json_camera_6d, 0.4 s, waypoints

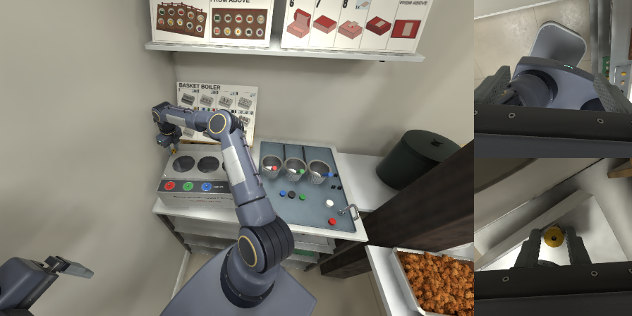R -319 -38 847, -12 65 75, 51 -61 61, 33. L -311 258 283, 0 67 75, 40 -69 61, 110. Base. Head -47 48. Camera 765, 0 -67 -75
{"right": {"position": [-0.319, -0.038, 0.847], "rotation": [-0.850, -0.456, 0.263, 0.514, -0.608, 0.606], "gripper": 0.033}, "left": {"position": [-0.311, 0.258, 0.283], "rotation": [-0.919, -0.296, 0.262, 0.395, -0.686, 0.612], "gripper": 0.110}, "base": [0.000, 0.000, 0.000], "head": [-0.819, 0.839]}

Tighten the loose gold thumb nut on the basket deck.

{"right": {"position": [-0.319, -0.039, 0.846], "rotation": [-0.927, 0.199, -0.318, -0.356, -0.732, 0.581], "gripper": 0.033}, "left": {"position": [-0.311, 0.258, 0.283], "rotation": [-0.919, -0.297, 0.261, 0.395, -0.686, 0.611], "gripper": 0.110}, "base": [0.000, 0.000, 0.000], "head": [-0.819, 0.839]}
